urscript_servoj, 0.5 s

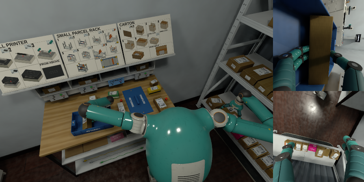R joints -42 64 66 130 -91 93 158, 199 -520 71, 0 0 -100, 87 50 0, 126, tips 0 -75 146, 12 74 147, -12 74 147. L joints 85 100 -93 113 -122 106 146, 313 616 48, -34 80 -50, -6 51 86, 50, tips 0 37 145, 12 -30 146, -12 -29 147. Torso joints 388. Base. Camera -365 265 1084, 67 -5 -74, -11 -99 -3
servoj([-0.7341, 1.1155, 1.1483, 2.2672, -1.5881, 1.6202, 2.7532]) # right
rq_move(0) # right
set_thumb([0.000, -0.075, 0.146]) # right
set_index([0.012, 0.074, 0.147]) # right
set_middle([-0.012, 0.074, 0.147]) # right
servoj([1.4830, 1.7398, -1.6155, 1.9796, -2.1245, 1.8582, 2.5476]) # left
rq_move(155) # left
set_thumb([0.000, 0.037, 0.145]) # left
set_index([0.012, -0.030, 0.146]) # left
set_middle([-0.012, -0.029, 0.147]) # left
set_torso([0.388])
set_base([0.000, 0.000, 0.0000])

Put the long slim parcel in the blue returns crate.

servoj([1.4914, 1.7485, -1.6054, 1.9930, -2.1172, 1.8749, 2.5425]) # left
rq_move(139) # left
set_thumb([0.000, 0.042, 0.145]) # left
set_index([0.012, -0.034, 0.147]) # left
set_middle([-0.012, -0.034, 0.147]) # left
